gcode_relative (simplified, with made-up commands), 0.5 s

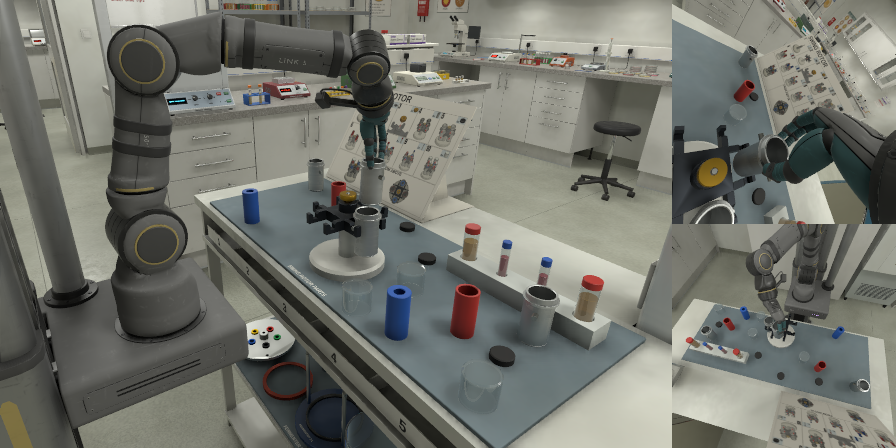R 468 -59 214, 3 -3 -100, 77 64 1, 37, tips 13 14 104, 17 63 105, 3 64 106. Base. Camera -64 -711 462, 51 75 -42, 83 -56 1

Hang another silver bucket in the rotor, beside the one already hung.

G91 G1 X0.1 Y-0.1 Z-10.7 A0.0 B-0.4 C0.5 S22.4
